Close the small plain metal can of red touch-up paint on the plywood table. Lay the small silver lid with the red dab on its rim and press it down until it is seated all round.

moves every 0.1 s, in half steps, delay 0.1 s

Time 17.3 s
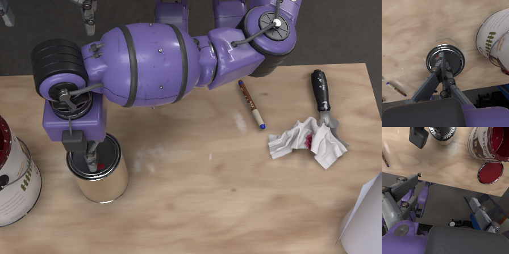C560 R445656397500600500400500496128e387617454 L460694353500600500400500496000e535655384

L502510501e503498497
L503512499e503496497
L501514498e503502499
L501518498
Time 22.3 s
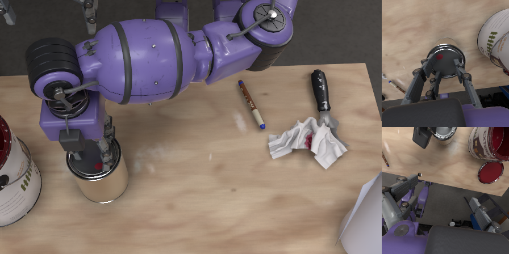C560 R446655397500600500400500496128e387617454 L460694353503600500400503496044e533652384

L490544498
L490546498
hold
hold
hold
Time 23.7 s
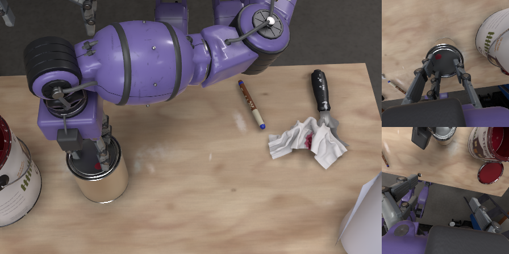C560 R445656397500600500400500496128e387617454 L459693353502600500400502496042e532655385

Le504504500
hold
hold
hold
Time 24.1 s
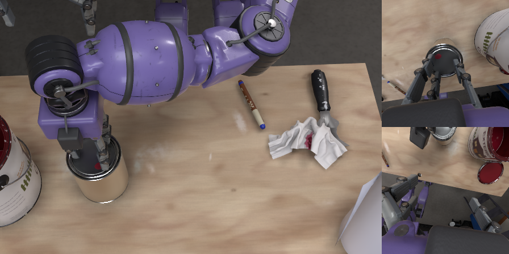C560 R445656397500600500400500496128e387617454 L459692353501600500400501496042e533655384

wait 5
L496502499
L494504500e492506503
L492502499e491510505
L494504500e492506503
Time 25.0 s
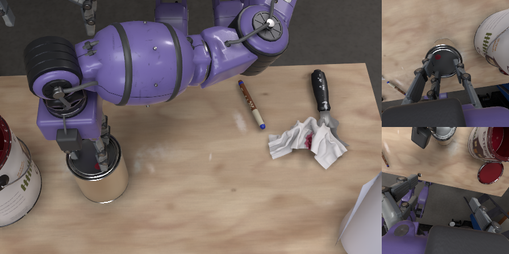C560 R445656397500600500400500496128e387617454 L458692352500600500400500496042e532656385

L497506501
L499506502e507494498
L500510500
L498514499
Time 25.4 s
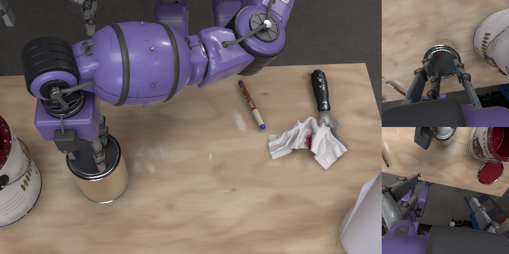C560 R445656397500600500400500496128e387617454 L458693352500600500400500496042e531655385

L498518499
L498520499
L498524499
L496528499e509510499
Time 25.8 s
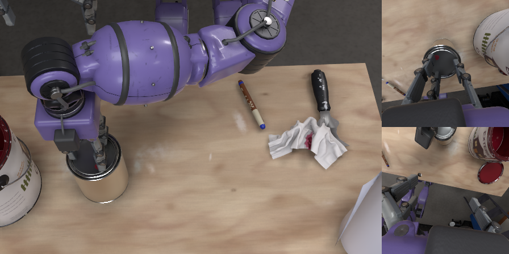C560 R445655397500600500400500496128e387617454 L458693352500600500400500496042e531655385

L496532499e509510499
L497536501
L496538500
L496542500502502501500e508516497
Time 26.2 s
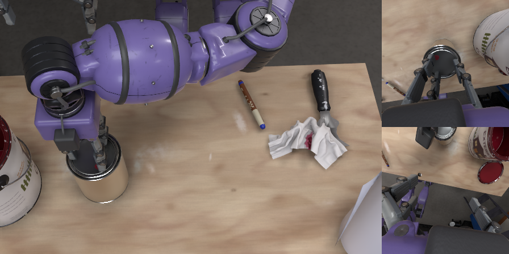C560 R446655397500600500400500496128e387617454 L457693352500600500400500496043e531654385

L496544499e512514496
L496546499e510520497
L496548499e505528498
L496550499502500501500
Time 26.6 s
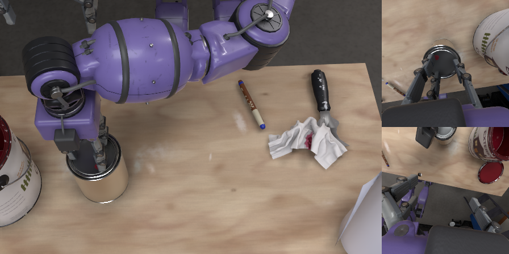C560 R446655397500600500400500496128e387617454 L457693352500600499400500496043e532653385

hold
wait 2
L496544499
L498538499
L498504495500500500500
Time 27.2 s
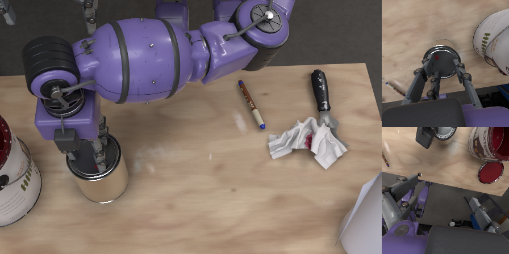C560 R446655397500600500400500496128e387617454 L457693352500600499400500496043e532653385

hold
hold
hold
hold
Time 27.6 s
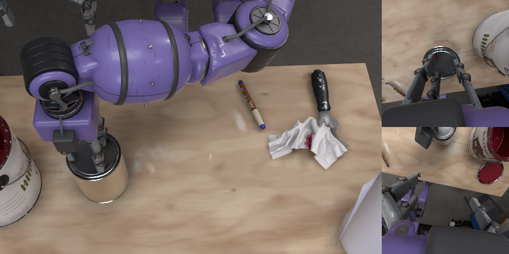C560 R445656397500600500400500496128e387617454 L457693352500600499400500496042e532653385

L500506500501500498540
L502504501503500499540
L506500502503500499540
L509498504501500498540
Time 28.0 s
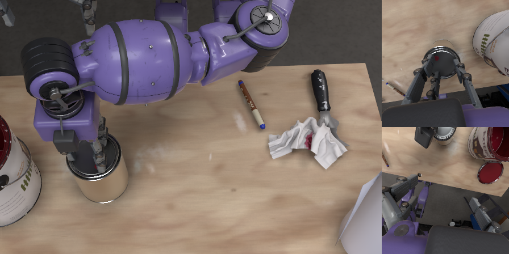C560 R445656397500600500400500496128e387617454 L457693352500600500400500496051e532653385

R500502500 L509496504500500500540
L507498503502500501530
hold
L502502501
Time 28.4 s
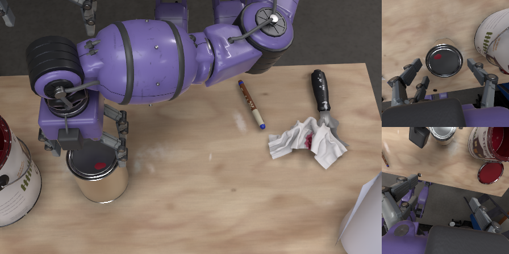C560 R445656397500600500400500496128e387617454 L459692353500600500400500496108e534653384

hold
L502502501
hold
L500502500
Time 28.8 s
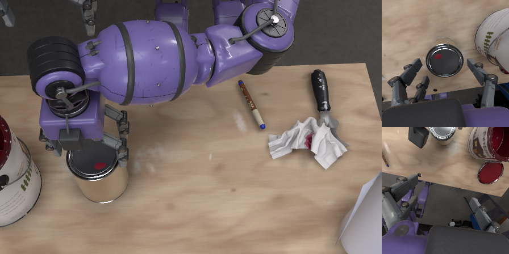C560 R445656397500600500400500496128e387617454 L459692353500600501400500496108e534653384

L500504500
L500510500
L500512500e501498498
L500510500e501496498
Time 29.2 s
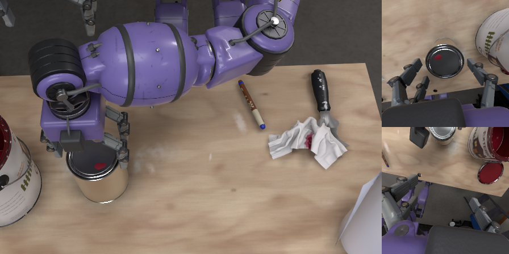C560 R445656397500600500400500496128e387617454 L460694353500600501400500496108e534654384

L498506499e504498500
L500506500
hold
hold
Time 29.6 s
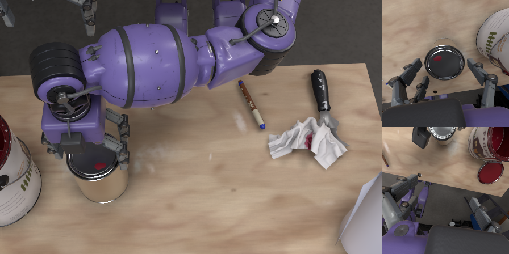C560 R445656397500600500400500496128e387618454 L459695353500600501400500496108e535654384

hold
L500498500500500500479
hold
hold
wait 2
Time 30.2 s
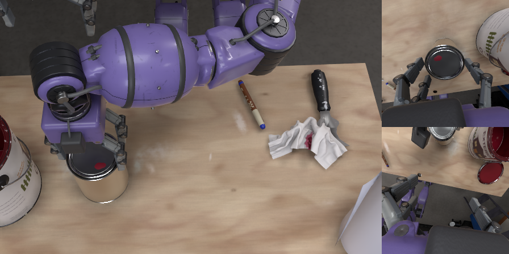C560 R445656397500600500400500496128e387617454 L459695353500600501400500496098e535653384

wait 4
L500498500
hold
L502496501
L502494501
hold
hold
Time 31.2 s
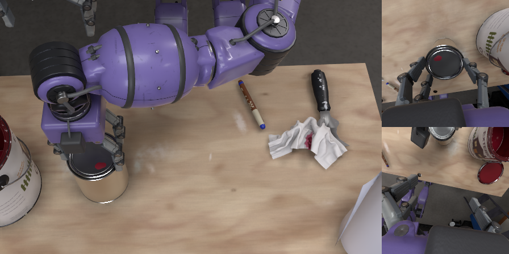C560 R445656396500600500400500496128e387617454 L459695353500600501400500496089e535653384

hold
hold
L500502500500500500515
hold
hold
